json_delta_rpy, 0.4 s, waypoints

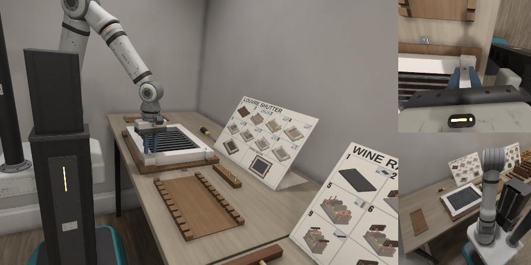R -177 -290 78, 0 0 -100, -14 99 0, 22. Base. Camera -984 -59 445, 83 -45 -32, -45 -89 9

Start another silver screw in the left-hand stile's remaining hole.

{"arm": {"position": {"x": -15.6, "y": -23.6, "z": 27.8}, "rotation": {"roll": -0.1, "pitch": 0.1, "yaw": 19.5}}, "base": {"forward": 0.1, "left": 0.0, "turn_left": 0.0}}
